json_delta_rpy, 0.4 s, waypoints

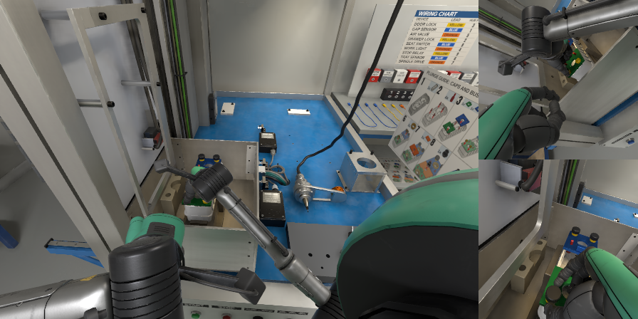R 522 -198 980, 32 29 -90, 78 -63 7, 14, tips 15 26 124, 15 67 126, 6 43 74, -10 40 66, -21 39 59. L 319 -63 1072, 26 25 -93, -83 55 -9, 0, tips 33 -78 95, 29 -110 121, 5 -40 64, -10 -37 59, -22 -38 54. Base. Head -36 36. Camera 83 -51 1437, 65 -47 -60, -58 -81 2

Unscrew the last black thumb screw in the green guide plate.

{"right": {"position": {"x": 0.3, "y": 1.6, "z": -0.5}, "rotation": {"roll": -1.4, "pitch": 1.0, "yaw": 4.3}, "grip": 0.00, "thumb": {"thumb_x": 0.0, "thumb_y": 5.5, "thumb_z": 0.0}, "index": {"index_x": 0.9, "index_y": -7.8, "index_z": -1.6}, "middle": {"middle_x": -0.3, "middle_y": 0.2, "middle_z": -0.5}, "ring": {"ring_x": -0.1, "ring_y": 0.1, "ring_z": -0.5}, "little": {"little_x": 0.2, "little_y": 0.6, "little_z": -0.7}}, "left": {"position": {"x": -0.1, "y": 0.2, "z": 0.1}, "rotation": {"roll": 0.0, "pitch": 0.0, "yaw": -0.1}, "thumb": {"thumb_x": 0.2, "thumb_y": -0.3, "thumb_z": 0.4}, "index": {"index_x": 0.6, "index_y": 0.5, "index_z": 0.0}, "middle": {"middle_x": 0.0, "middle_y": 0.0, "middle_z": -0.1}, "ring": {"ring_x": 0.2, "ring_y": -0.2, "ring_z": 0.7}, "little": {"little_x": 0.1, "little_y": 0.0, "little_z": -0.1}}, "base": {"forward": 0.0, "left": 0.1, "turn_left": 0.0}}
